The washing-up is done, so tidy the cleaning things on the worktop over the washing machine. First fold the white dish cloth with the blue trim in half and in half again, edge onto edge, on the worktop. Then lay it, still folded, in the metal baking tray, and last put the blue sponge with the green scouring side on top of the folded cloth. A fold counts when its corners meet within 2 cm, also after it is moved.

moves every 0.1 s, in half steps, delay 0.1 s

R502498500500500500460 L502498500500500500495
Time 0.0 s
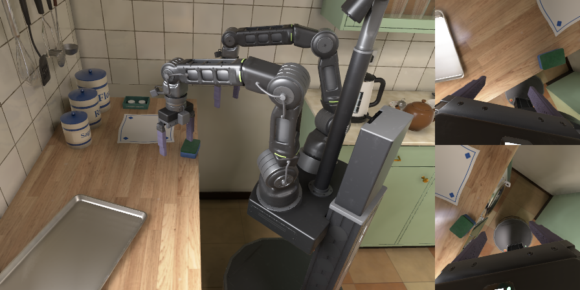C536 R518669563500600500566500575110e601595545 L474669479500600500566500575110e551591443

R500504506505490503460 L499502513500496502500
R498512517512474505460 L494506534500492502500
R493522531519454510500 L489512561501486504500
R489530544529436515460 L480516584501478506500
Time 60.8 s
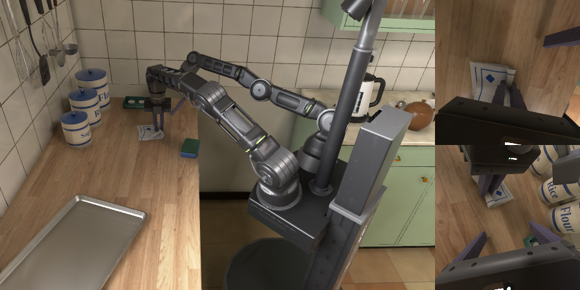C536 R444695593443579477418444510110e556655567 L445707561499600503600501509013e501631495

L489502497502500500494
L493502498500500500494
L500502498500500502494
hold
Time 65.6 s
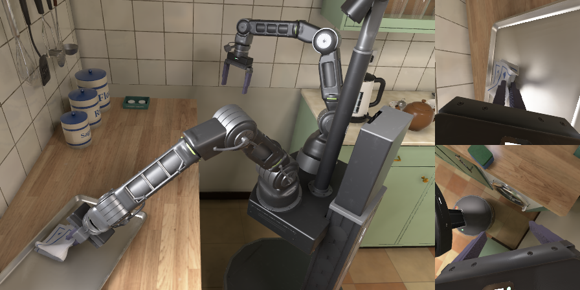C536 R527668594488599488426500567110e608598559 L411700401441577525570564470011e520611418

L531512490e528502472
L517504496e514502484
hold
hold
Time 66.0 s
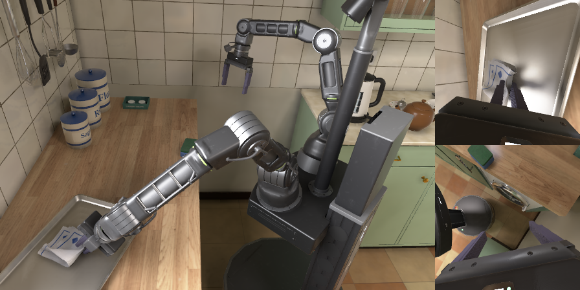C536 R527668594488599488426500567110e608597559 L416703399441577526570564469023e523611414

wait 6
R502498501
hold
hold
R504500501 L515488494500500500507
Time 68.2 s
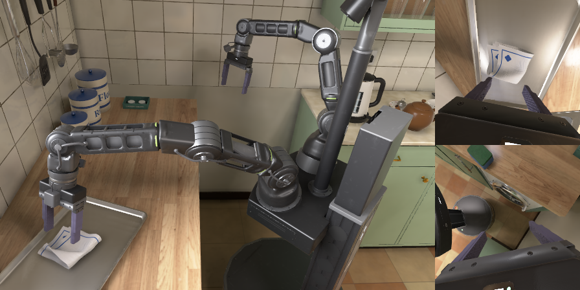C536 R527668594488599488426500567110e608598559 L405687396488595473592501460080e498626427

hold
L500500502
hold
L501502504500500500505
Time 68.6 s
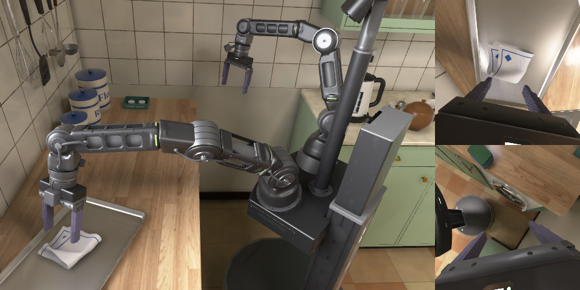C536 R527668594488599488426500567110e608598559 L405687396488595472592500460080e497627428

L500510516496496501500
L498520532490492502500
L494526543486490503500
L494530549486490503500
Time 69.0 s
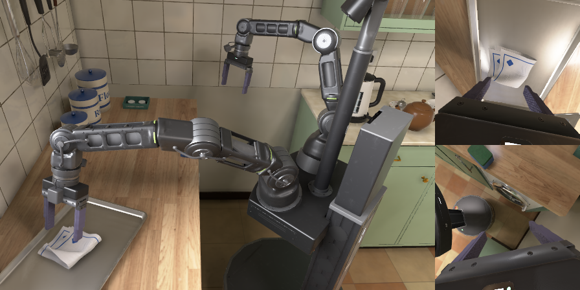C536 R527668594488599488426500567110e608598559 L404690401488594467593500464085e497626429

L494532549486488503500
L495532547486488503500
L496528540488490503500
L497518530492494502500
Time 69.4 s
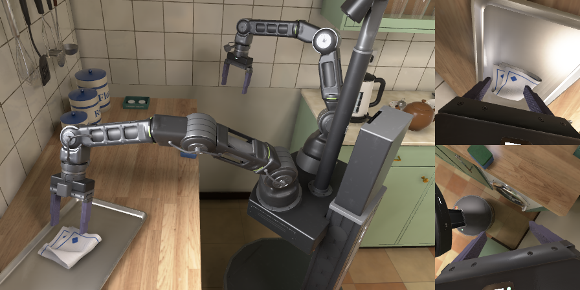C536 R527668594488599488426500567110e608598559 L403698411489590457596499473085e495626435

L500508516
hold
L504498499500498500500
hold
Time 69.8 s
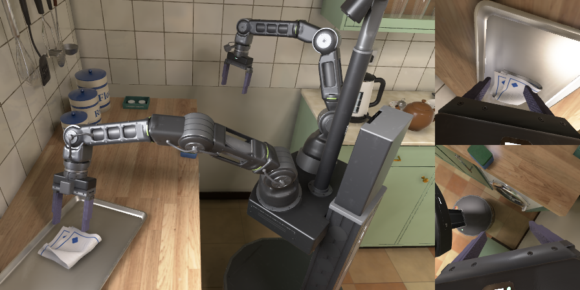C536 R527668594488599488426500567110e608598559 L402700414489588455597498474085e493627438

hold
L502500500
L502512500
L504524499
L504528499
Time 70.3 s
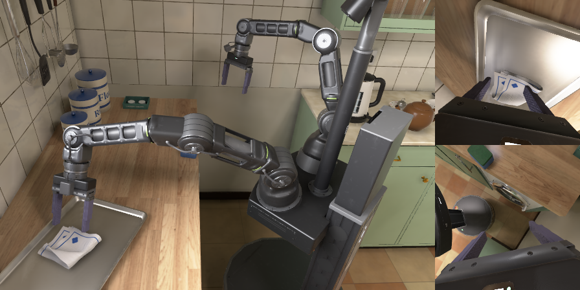C536 R527668594488599488426500567110e608598559 L402701414490588454597498475085e493628438

L502524500499502502500
L502514501
L502508501
L502508501
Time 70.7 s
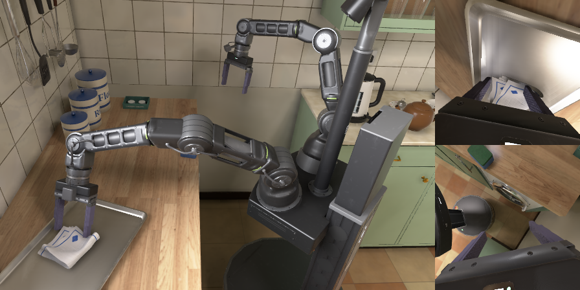C536 R527668594488599488426500567110e608598559 L402706414489588454597499475085e492628438

L502506501502500500500
hold
hold
hold
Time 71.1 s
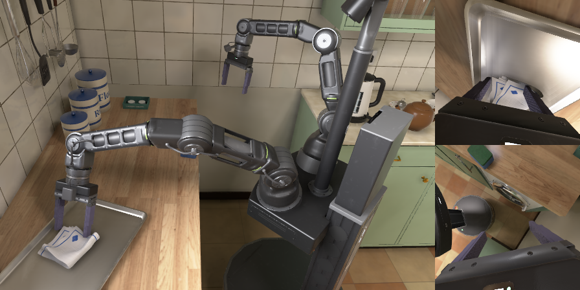C536 R527668594488599488426500567110e608598559 L402706414489588454597498474085e492629438

L502504501
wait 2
L502504501500500502493
hold
L502504501502500500495
hold
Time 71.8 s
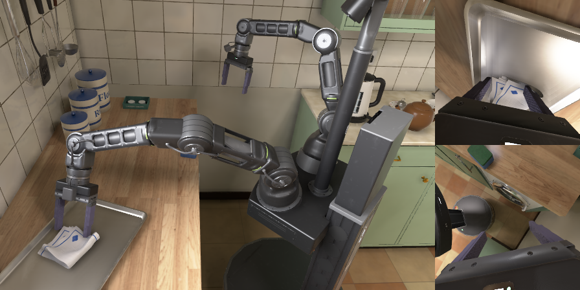C536 R527668594488599488426500567110e608598559 L402706414489588453597498475083e492629438

L502504500502500501495
L504504499500500502500
L506504499500500502490
L508504500
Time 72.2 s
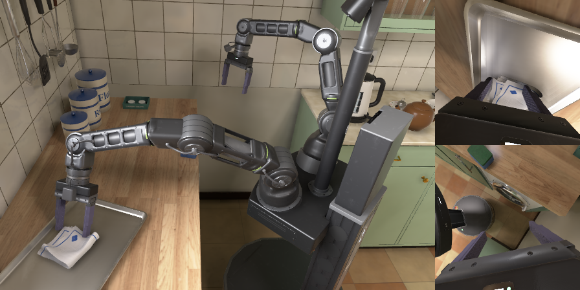C536 R527668594488599488426500567110e608598559 L403706414489588454597498475073e493628438

L508504500502500500490
L508504498
L506504499500500502500
L508502500500500502503
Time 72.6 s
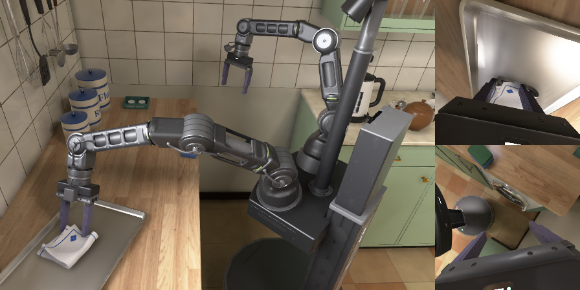C536 R527668594488599488426500567110e608598559 L404706414490588454597498475060e493627437

L508502500
L506504499
hold
hold
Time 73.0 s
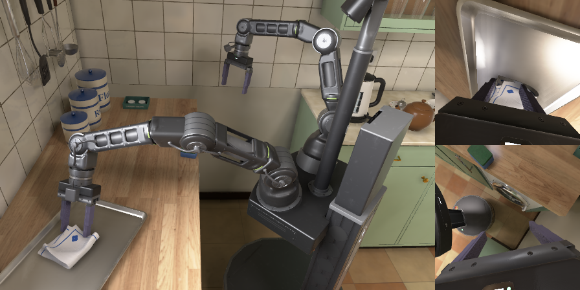C536 R527668594488599488426500567110e608598559 L405706413490588454597498475063e494626437

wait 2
L502502501499500502500
L502502501491500504500
L502500501483500504500
L502500501477500506500
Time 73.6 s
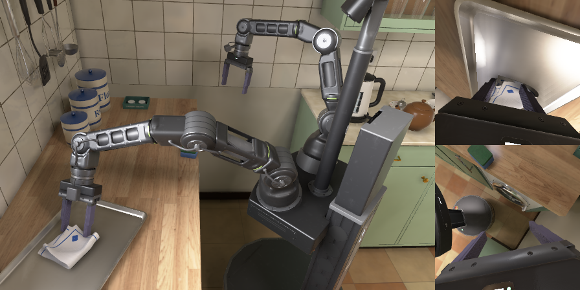C536 R527668594488599488426500567110e608598559 L405706413488584448597498475063e494626439

L503500503473502507500
L503500503473502507500
L502498501477500508500
L502500501487500505500
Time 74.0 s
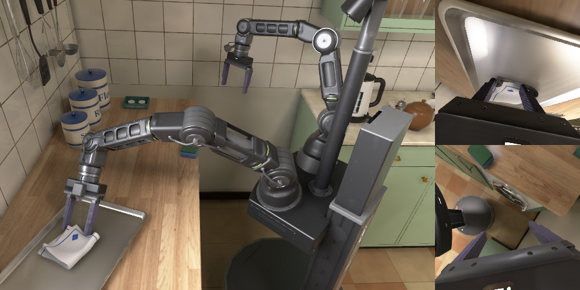C536 R527668594488599488426500567110e608598559 L405705414484572433597498475063e493625444

hold
hold
L502498500
hold
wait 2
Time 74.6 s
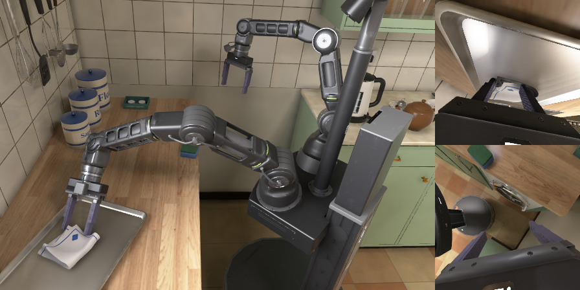C536 R527668594488599488426500567110e608598559 L405705414483571431597498475063e493625444

hold
L502498500500500500511
hold
hold
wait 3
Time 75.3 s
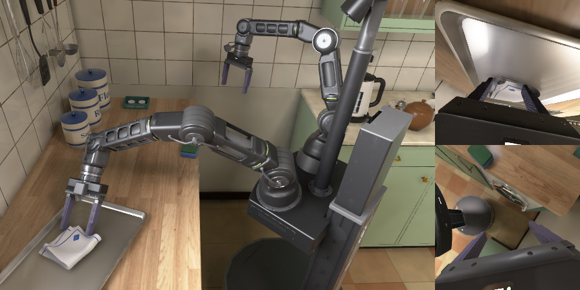C536 R527668594488599488426500567110e608598559 L405705414483571431597498475074e493625444

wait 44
L500498502500500500510
L497500503
L493500504
L493500504500500502500
L493492504
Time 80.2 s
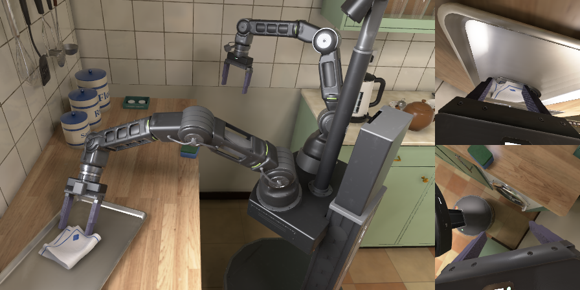C536 R527668594488599488426500567110e608598559 L404705414483571431597498475082e492626445

L498476500
L509466494505502497509
L521464486518506491500
L533474477531510486500
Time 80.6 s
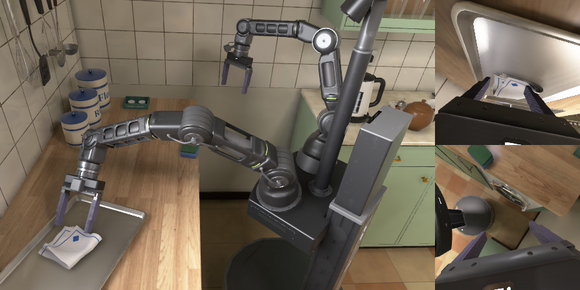C536 R527668594488599488426500567110e608598559 L403701414484572433597498474093e493625444

L544486468543512481500
L544494468546512480500
L537496476539512482500
L525498485528508487500
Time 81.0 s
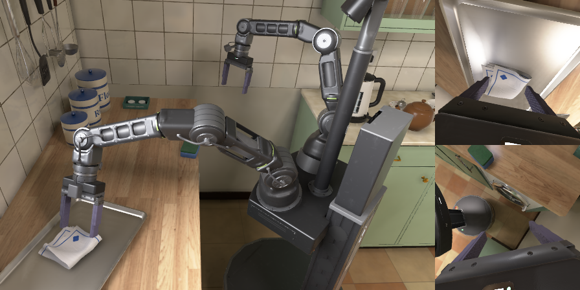C536 R527668594488599488426500567110e608598559 L411698408490590457593494465093e501619434

L513498493513504495500
hold
hold
hold
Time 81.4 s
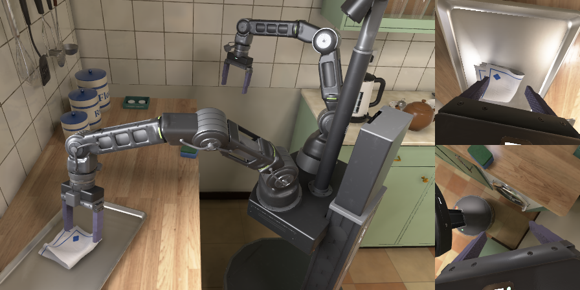C536 R527668594488599488426500567110e608598559 L414698406493595469591493460093e502619431

L502504500
L502516500
L504526499
L504528499500498502500
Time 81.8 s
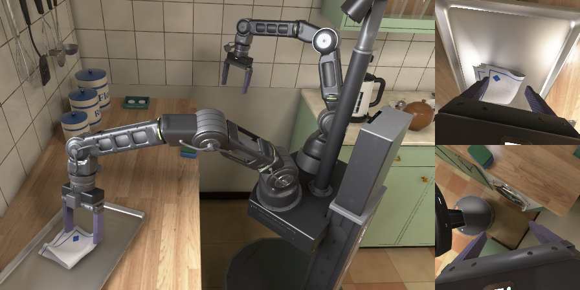C536 R527668594488599488426500567110e608598559 L414701406494595469591493460093e502620430

L504522499
L502512501
L502504501
hold
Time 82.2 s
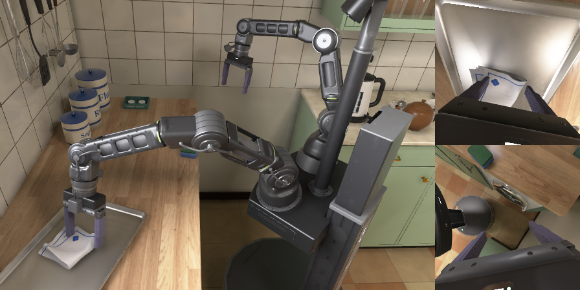C536 R527668594488599488426500567110e608598559 L414705406493595469592494461093e501620430

hold
hold
L504502499500502498493
hold
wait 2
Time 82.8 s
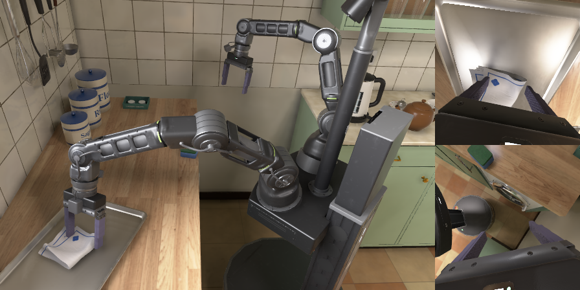C536 R527668594488599488426500567110e608598559 L414705406492595469592495460093e501620430

L502502501
hold
L502502501500500498493
L500502502499500496500
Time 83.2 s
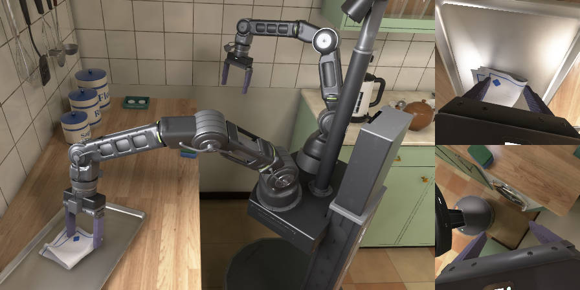C536 R527668594488599488426500567110e608598559 L414705406492595469592494460082e501620430

L499502502499500496490
L497502503499500496490
L497502503499500494492
L495502503499500494500
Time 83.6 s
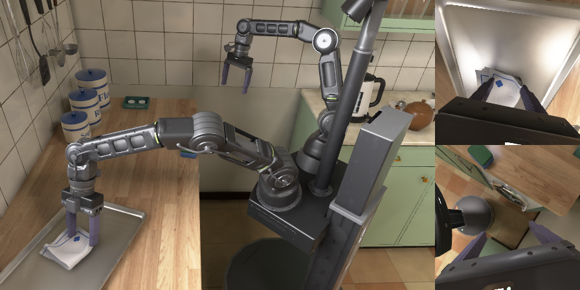C536 R527668594488599488426500567110e608598559 L412705407494595469592493460065e500622430

L497504503497500495494
L495504503497500495500
L497502503498500492500
L495504503498500492500
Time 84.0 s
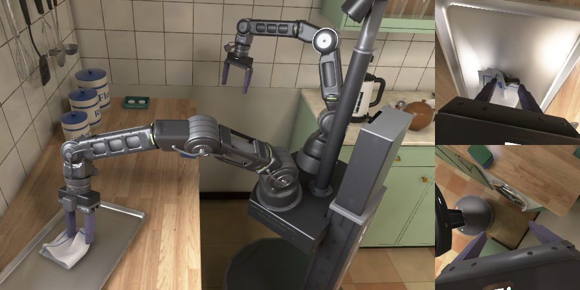C536 R527668594488599488426500567110e608598559 L411705407497595467591489461056e497625432

L497504503497500495500
hold
hold
hold
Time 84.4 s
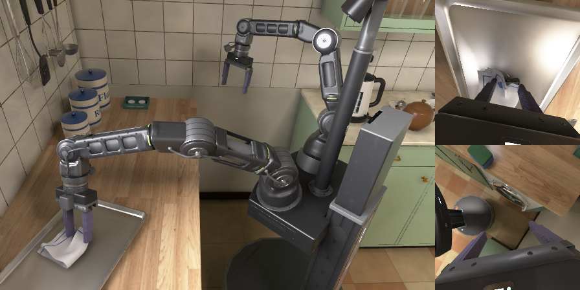C536 R527668594488599488426500567110e608598559 L410704408499594466591487461056e494628433

L502498500500500500500
hold
hold
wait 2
L502498500500500500500
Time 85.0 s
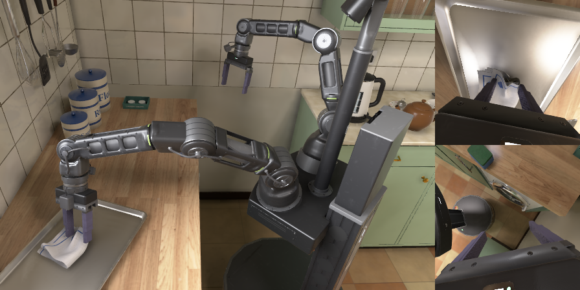C536 R527668594488599488426500567110e608598559 L410704408499594466591487461056e494628433

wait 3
L504502501500502498513
L506506500501502498526
L510506499
L516506496502500501539
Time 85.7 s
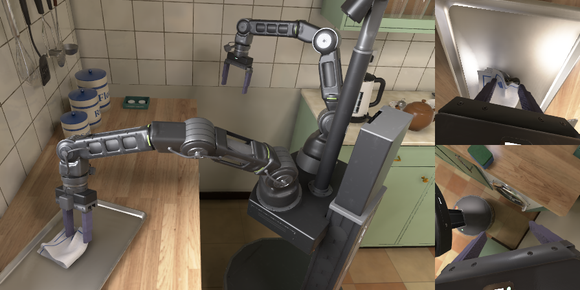C536 R527668594488599488426500567110e608598559 L410704408499594467591487460057e494628433

L519506495503500503500
L519506495501500504500
L517506496500500502500
L517506496
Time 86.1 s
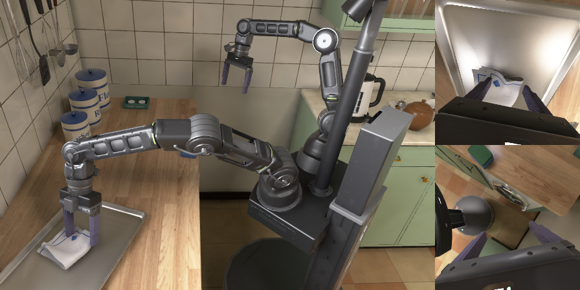C536 R527668594488599488426500567110e608598559 L413704406496595468591490460086e498623431

L512506497502500500500
L510506498
L521504503
L535504508
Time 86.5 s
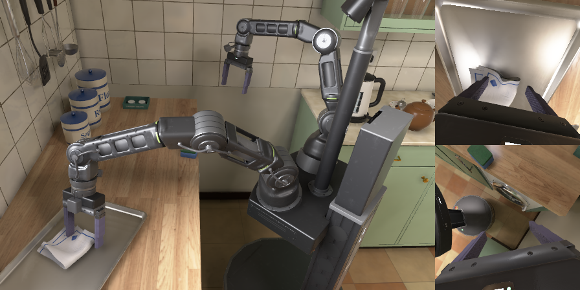C536 R527668594488599488426500567110e608598559 L414705406494595469591493460096e501621430

L542504510
L542504510
L540504511
L535502510
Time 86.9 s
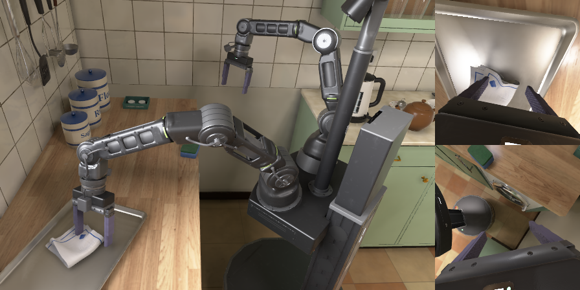C536 R527668594488599488426500567110e608598559 L422705408494595469591493460096e507614430

L524484504
L509466504501502496460
L498462517514500497500
L494470533528498497500
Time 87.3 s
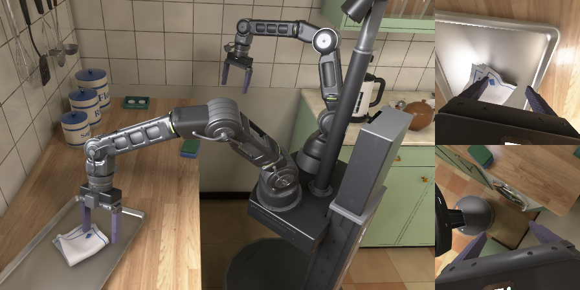C536 R527668594488599488426500567110e608598559 L425701409495595470591492460096e510611431

L490486535536498495500
L490498534534500496500
L495502522520500499500
hold
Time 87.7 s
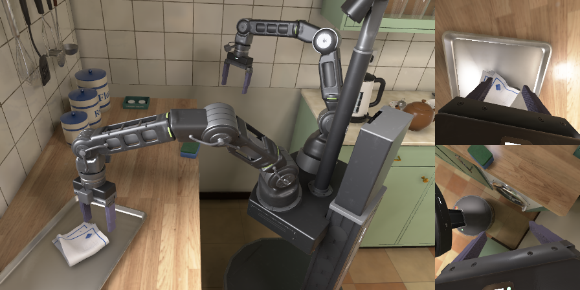C536 R527668594488599488426500567110e608598559 L423698416499600492591498459073e507615428

hold
hold
R493502481498500500500
R483504459497500503500
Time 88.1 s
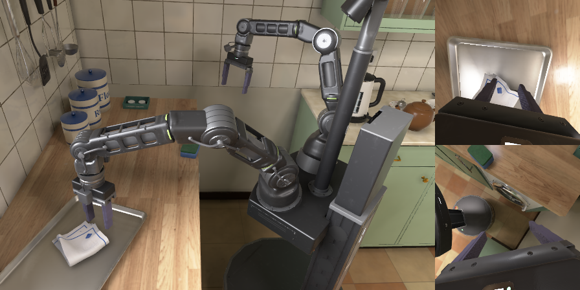C536 R527668593488599487426500567110e608598559 L423698418499600495591499459056e507615428

R471508435495500505500
R462510415491500506500
R454512400490500509500
R448514393492500508500
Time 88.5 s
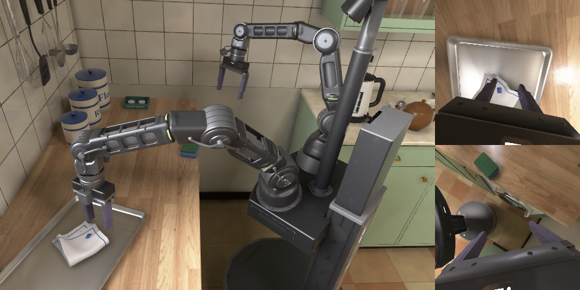C536 R519670578485597483426500567110e607597557 L423698418499600495591499459056e507615428

R447514388490500509500
R446514386490502509500
R449514387490502511500
R449514387490500511500
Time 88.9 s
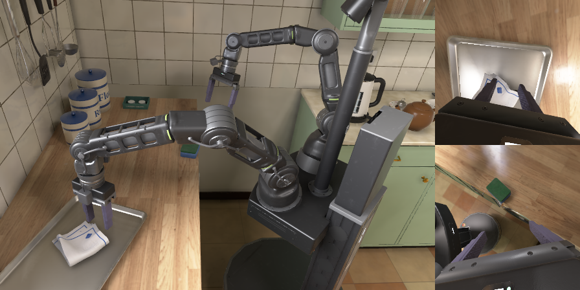C536 R506674553479595477426500568110e603596553 L423698418499600495591499459056e507615428

R447512388490500509500
R447514390490500509500e462506472
R447514390490500511500e461506469
R449512387490500511500
